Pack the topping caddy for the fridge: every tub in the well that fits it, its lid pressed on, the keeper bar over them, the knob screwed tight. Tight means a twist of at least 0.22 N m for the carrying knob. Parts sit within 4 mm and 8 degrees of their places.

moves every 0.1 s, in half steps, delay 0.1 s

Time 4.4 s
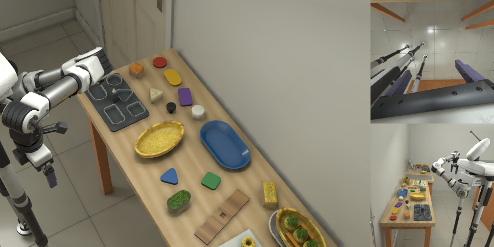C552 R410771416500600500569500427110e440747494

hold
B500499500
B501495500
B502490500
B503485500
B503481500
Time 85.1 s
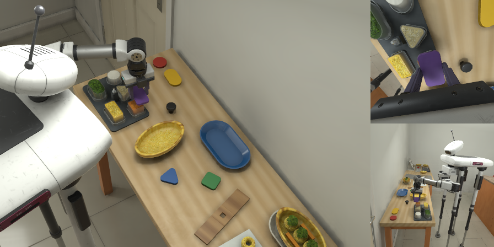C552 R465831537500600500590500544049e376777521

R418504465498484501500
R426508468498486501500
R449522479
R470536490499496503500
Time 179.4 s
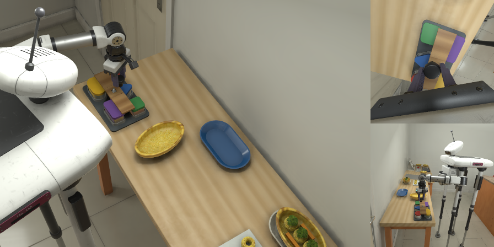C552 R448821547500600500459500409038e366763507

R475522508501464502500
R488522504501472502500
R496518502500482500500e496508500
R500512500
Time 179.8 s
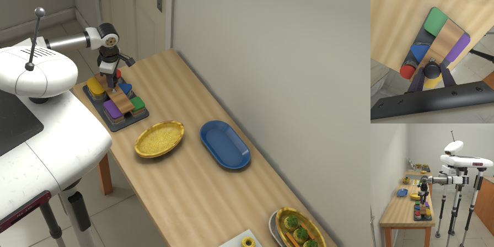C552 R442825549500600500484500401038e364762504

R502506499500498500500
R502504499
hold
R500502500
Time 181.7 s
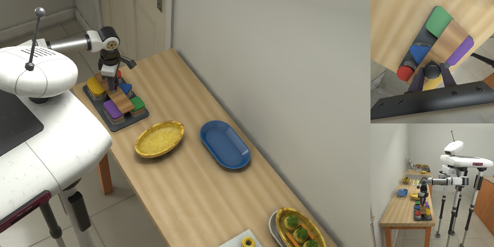C552 R443829549500600500487500401038e364764505

R500502500
R500504500
hold
R500502500
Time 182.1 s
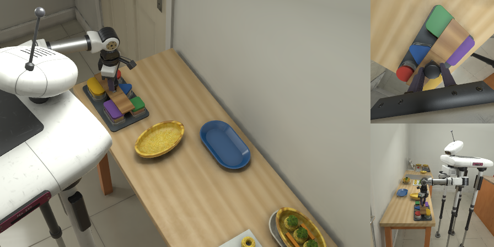C552 R442829549500600500487500401038e364765505

R500502500
R502502499
hold
R500502500
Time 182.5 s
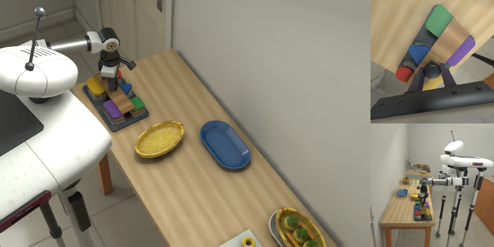C552 R442830549500600500487500401038e364765505

hold
R500502500
R500502500
R500504500
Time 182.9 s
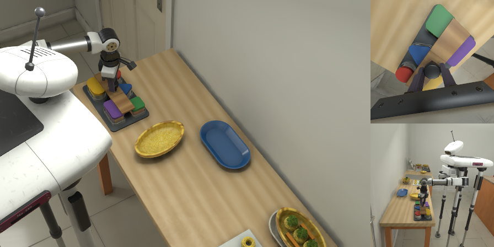C552 R442830549500600500487500401038e364765505

R498504501
R498504501
R500500500
hold
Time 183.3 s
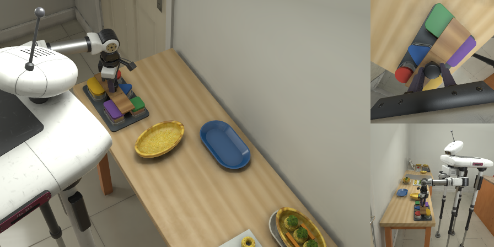C552 R442831549500600500487500401038e364765505

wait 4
R501500502500502500500
R501502502500514500500
R501502502502530499500
R501504502500544500500
R501504502500556500500
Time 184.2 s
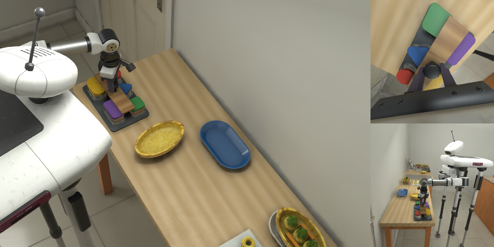C552 R442831549500600500476500403038e364766505

R501504502499568498500
R501504502499576498500
R501504502500578500500
R501504502500580500500
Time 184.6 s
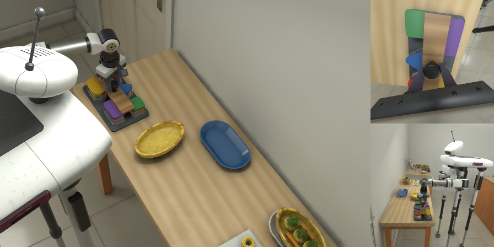C552 R442831549500600500434500425038e363770506

R500504500500580500500
R500504500500580500500
R500502500500580500500
R500504500500582500500
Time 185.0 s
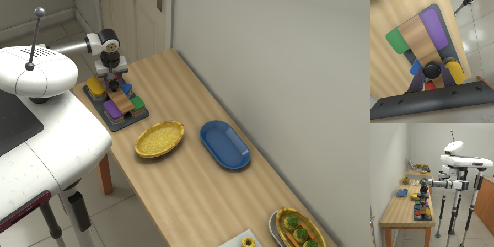C552 R443831549500600500403500475038e363774507

R500504500500580500500
R500504500500580500500
R500504500500580500500
R500502500500580500500
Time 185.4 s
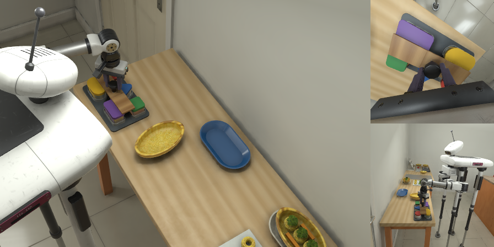C552 R443831549500600500406500535038e362777508

R500504500500580500500
R500504500500580500500
R498504501500580500500
R498502501500580500500
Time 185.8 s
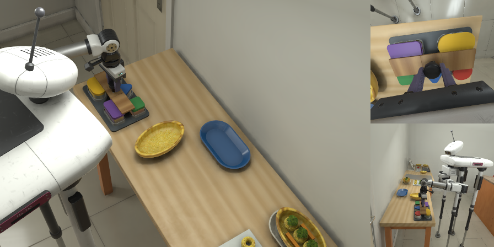C552 R443831549500600500442500582038e362781509

R498504501500578500500
R498504501500578500500
R498504501500580500500
R498502501500580500500
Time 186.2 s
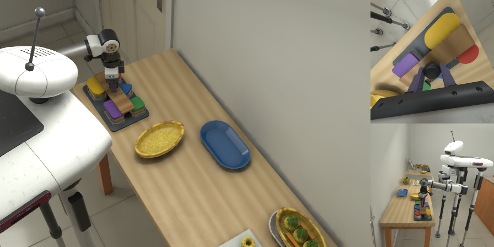C552 R443831549500600500498500600038e362784509

R498504501500578500500
R498504501500576500500
R498504501500568500500
R498502501500554500500
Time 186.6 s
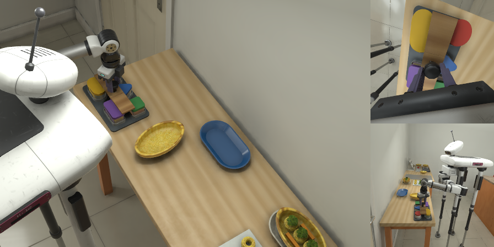C552 R443831548500600500554500584038e362787509

R498502501501530502500
hold
hold
R499502503500502500500
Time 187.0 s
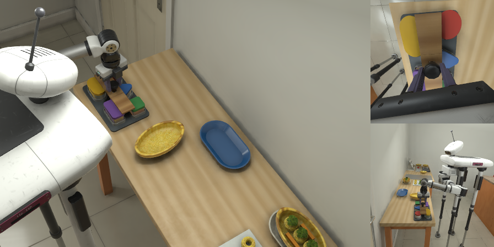C552 R443831548500600500574500568038e362787510

R498504501500518500500
R498504501500534500500
R498504501500544500500
R498504501500550500500
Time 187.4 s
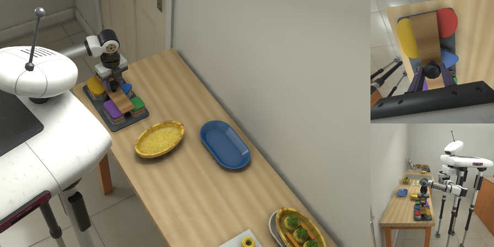C552 R443831548500600500582500557038e362788510

R499504503500552500500
R499504503500552500500
R499504503500552500500
R499504503500552500500
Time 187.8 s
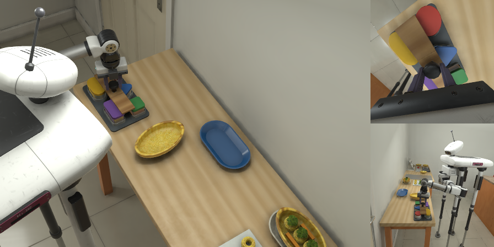C552 R443831548500600500598500522038e363790510

R499504503500554500500
R499504503500554500500
R499502503500552500500
R499504503500552500500
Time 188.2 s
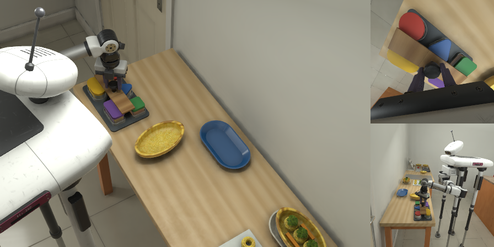C552 R443831548500600500598500482038e363791510

R499504503500552500500
R499504503500552500500
R499502503500554500500
R499504503500550500500
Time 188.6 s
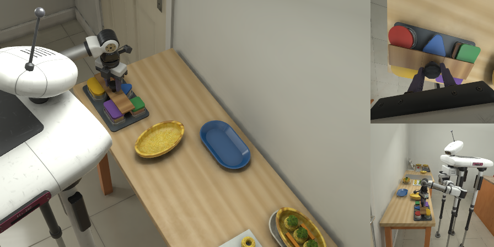C552 R442831548500600500584500446038e363792510

R499504503502538499500
R499504503502524499500
R501504502500512500500
hold
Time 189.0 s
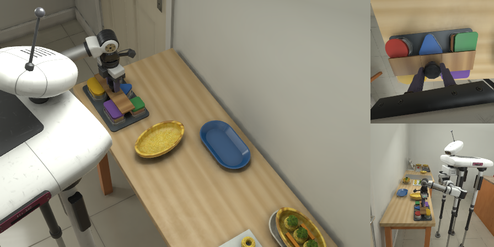C552 R442831548500600500565500424038e363793510

hold
R500500500
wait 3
R500500500500500500514
R500500500500500500512
hold
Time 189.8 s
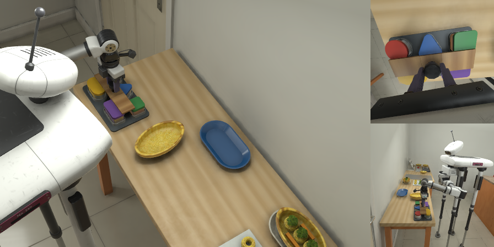C552 R442831548500600500563500422038e363793510

hold
hold
R501502502e500492500
R503502501500498500500e499478498
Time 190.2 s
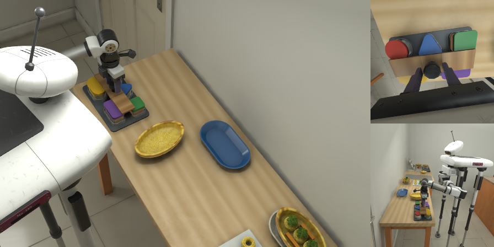C552 R442831548500600500563500422050e363793510

R503502501500480500500e497464495
R500500500500456500500
R498500501500434500500
R498500501500416500500
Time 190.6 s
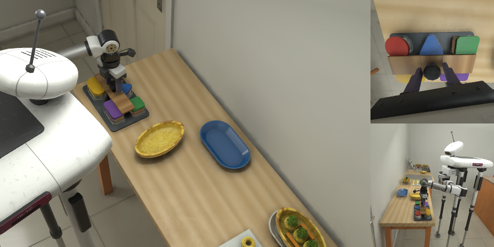C552 R443832549500600500575500434050e362788510

R500500500500404500500
R501500502500396500500
R500500500500390500500
R500500500500390500500
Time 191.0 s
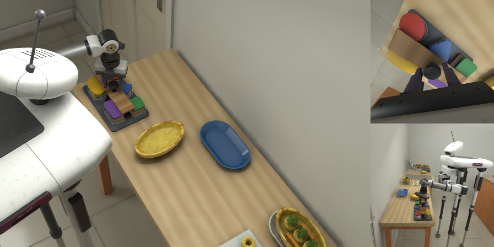C552 R443832549500600500600500498050e362784509

R500500500500390500500
R500500500500390500500
R500498500500392500500e499482498
R500498500500392500500
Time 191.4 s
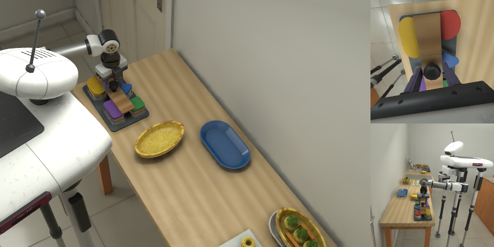C552 R443832549500600500568500573050e362778508

R502500499500390500500
R501502497500390500500
R500500500502390499500
R498500501500390500500e500492496
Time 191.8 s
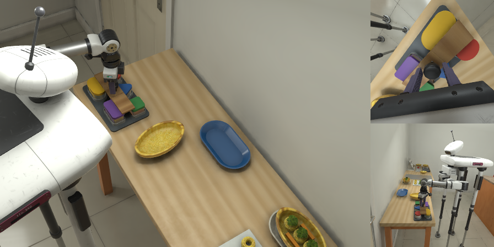C552 R443832549500600500493500600050e363773507

R500498500500392500500
R502500499500392500500
R500500500500390500500
R500500500500390500500
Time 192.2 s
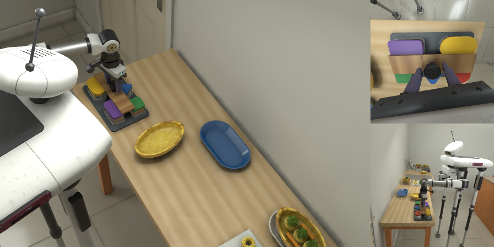C552 R443832549500600500422500562050e363769506

R500500500500390500500e504472494
R500500500500390500500e504478496
R500500500500390500500e503486496
R500500500500392500500e496512502
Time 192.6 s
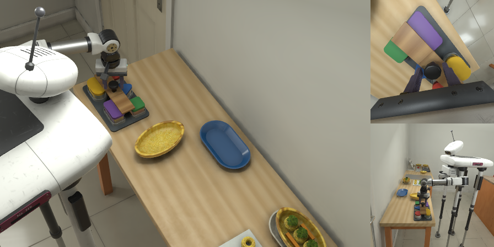C552 R443832549500600500401500484050e364763505

R500500500500392500500e496512502
R498502501500392500500
R498500501501396502500e502496499
R500498500501404502500e499510503
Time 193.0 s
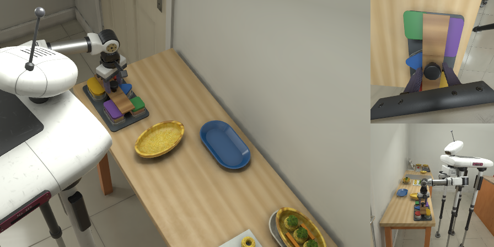C552 R443832549500600500445500417050e364763504

R501500502500424500500
R500502500500444500500
R500500500500468500500
R500500500500488500500
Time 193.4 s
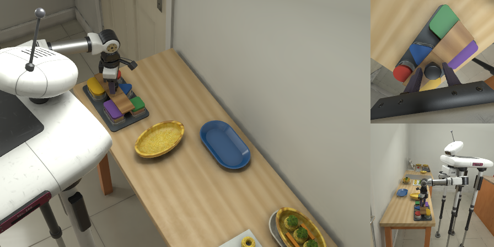C552 R443832549500600500501500400050e365763504

hold
R500500500500500500460
R500500500500502500460
R500500500500502500460
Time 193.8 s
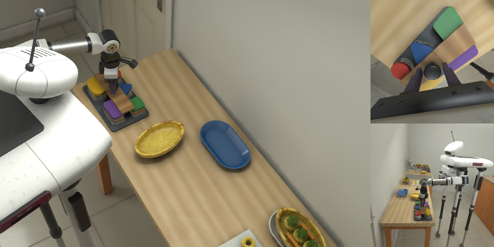C552 R443832549500600500506500400050e365762504

hold
R500500500500500500460
R501500502500500500490
R501500502500500500490
R501500502500500500490
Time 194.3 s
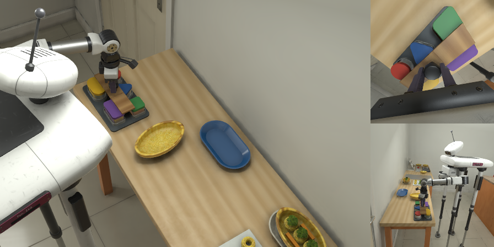C552 R443832549499600500506500400038e365762504

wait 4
R501500502500506500500
R501502502500518500500
R501504502500532500500
R501504502500544500500
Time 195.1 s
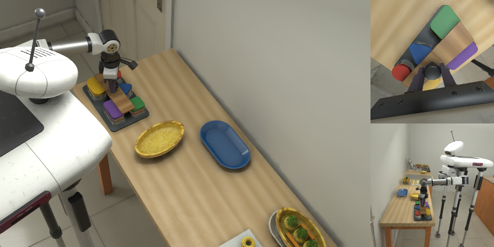C552 R443832549499600500496500400038e365763505

R501504502499550498500
R501504502499554498500
R501504502500554500500
R501504502500554500500
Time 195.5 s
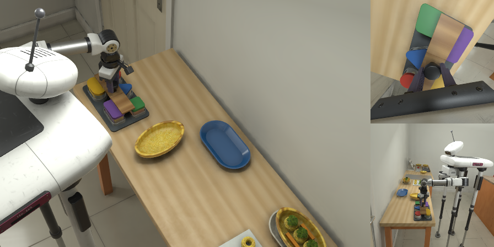C552 R443832549500600500460500408038e364766505

R501504502500554500500
R501504502500554500500
R501504502500554500500
R501504502500554500500
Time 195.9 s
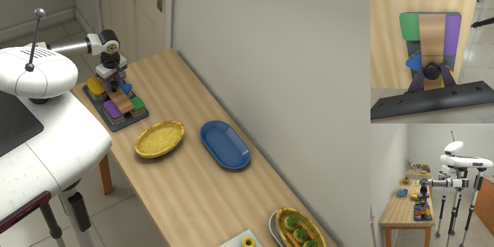C552 R443832549500600500427500431038e363769506

R501504502500552500500
R500504500500552500500
R500504500500554500500
R501504502500554500500
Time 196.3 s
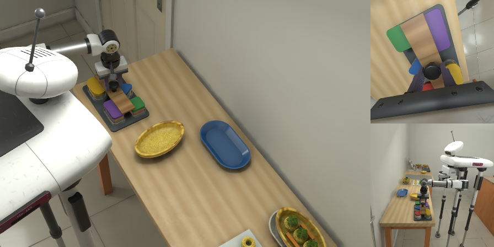C552 R443832549500600500407500464038e363771506

R501504502500554500500
R501504502500554500500
R500504500500554500500
R500504500500554500500
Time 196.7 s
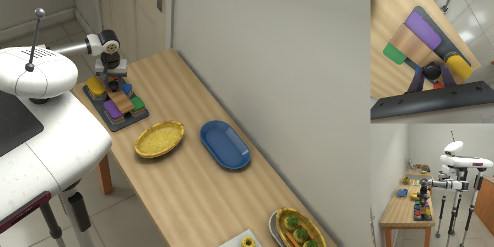C552 R443832549500600500400500504038e363774507

R500504500500554500500
R500504500500554500500
R501504502500554500500
R500504500500554500500
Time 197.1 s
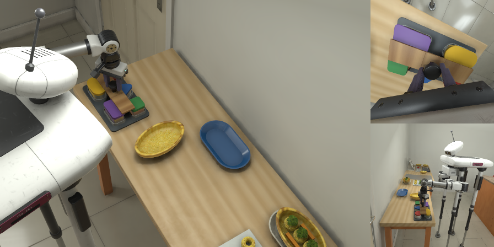C552 R443832549500600500410500543038e362777507

R498504501500554500500
R498504501500554500500
R500504500500554500500
R500504500500554500500
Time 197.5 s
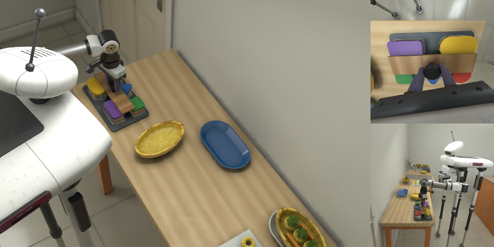C552 R443832549500600500433500575038e362779508

R500504500500554500500
R498504501500554500500
R498504501500554500500
R498504501500552500500
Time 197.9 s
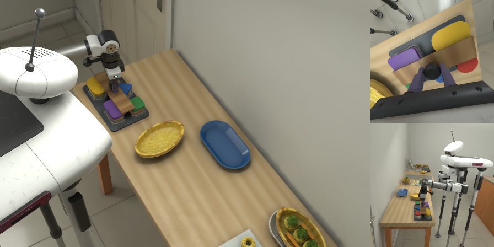C552 R443832549500600500468500595038e362781508

R499504503500552500500
R499504503501554502500
R498504501501554502500
R498504501500554500500
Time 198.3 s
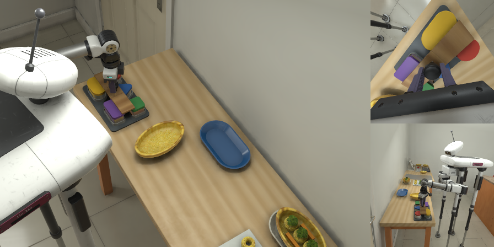C552 R443832549500600500507500600038e362783509

R498504501500554500500
R499504503500554500500
R499504503500554500500
R499504503501552502500
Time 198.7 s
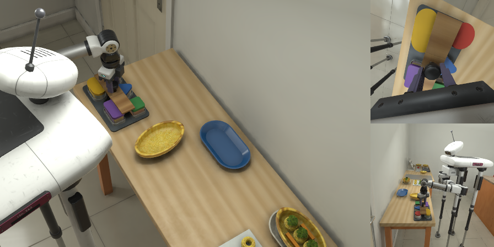C552 R443832549500600500546500589038e362785509

R499504503501552502500
R499504503500554500500
R499504503500554500500
R499504503500554500500
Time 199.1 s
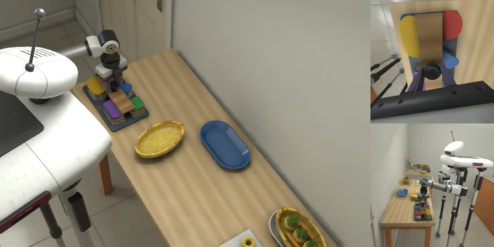C552 R443832549500600500576500564038e362787509

R499504503500554500500
R499504503500554500500
R499504503500554500500
R499504503500552500500
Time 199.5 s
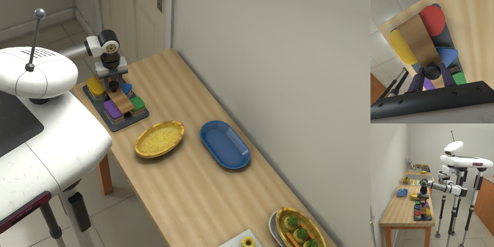C552 R443832549500600500596500529038e362788510

R499504503500552500500
R499504503500554500500
R499504503500554500500
R499504503500554500500
